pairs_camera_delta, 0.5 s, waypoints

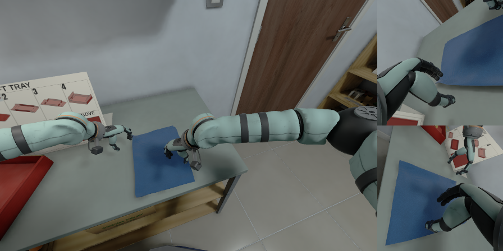R -40 118 517, 4 69 72, -92 -26 30, 48, tips 12 9 105, 18 69 105, 4 70 105. L -258 70 573, 3 68 73, -51 64 -57, 48, tips 13 -9 104, 17 -69 105, 4 -69 105. Base. Head 8 36. Camera 1315, -2 -69 -73

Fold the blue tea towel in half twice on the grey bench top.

R: position x=+31 y=-54 z=+59 rotation rx=+1.4 ry=+21.2 rz=+24.1 grip=+1 thumb thumb_x=+0 thumb_y=+0 thumb_z=+0 index index_x=+0 index_y=+0 index_z=+0 middle middle_x=+0 middle_y=+0 middle_z=+0 | L: position x=+8 y=+33 z=-22 rotation rx=-1.5 ry=-22.4 rz=-23.3 grip=+1 thumb thumb_x=+0 thumb_y=+0 thumb_z=+0 index index_x=+0 index_y=+0 index_z=+0 middle middle_x=+0 middle_y=+0 middle_z=+0 | base forward=+0 left=+0 turn_left=+0.0
